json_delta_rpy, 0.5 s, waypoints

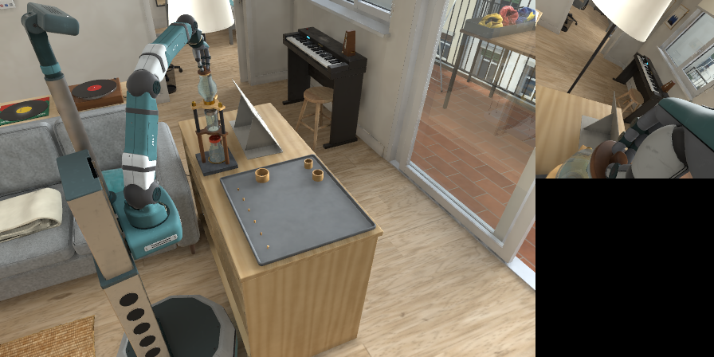R 490 439 500, 1 1 -100, 72 69 2, 10, tips 16 34 123, 21 59 125, 4 58 125. Base. Camera -37 -1041 1094, 38 69 -62, 86 -51 -4

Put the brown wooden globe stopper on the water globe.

{"arm": {"position": {"x": 2.9, "y": -0.8, "z": -4.9}, "rotation": {"roll": 0.2, "pitch": 0.4, "yaw": -0.6}, "grip": 0.00, "thumb": {"thumb_x": 1.3, "thumb_y": 10.3, "thumb_z": -3.4}, "index": {"index_x": -1.2, "index_y": -6.6, "index_z": -1.7}, "middle": {"middle_x": 0.3, "middle_y": -3.5, "middle_z": -1.5}}, "base": {"forward": 0.2, "left": 0.0, "turn_left": 0.0}}
